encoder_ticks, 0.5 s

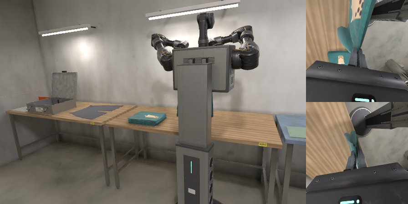R joints 116 -6 -95 106 -68 34 118, 342 56 443, -21 0 -98, -98 2 21, 8. L joints 130 42 -116 137 -70 33 -90, 346 275 443, -21 0 -98, -98 2 21, 4. Torso joints 916. Base. Camera -1199 -413 646, 82 53 -23, 54 -84 -6
3372,1977,962,3258,1270,2430,3393,8,3522,2531,724,3602,1248,2420,1024,4,916,0,0,2048

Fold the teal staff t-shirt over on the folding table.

3370,1975,959,3256,1271,2428,3394,4,3519,2530,720,3601,1250,2414,1022,0,885,0,0,2048
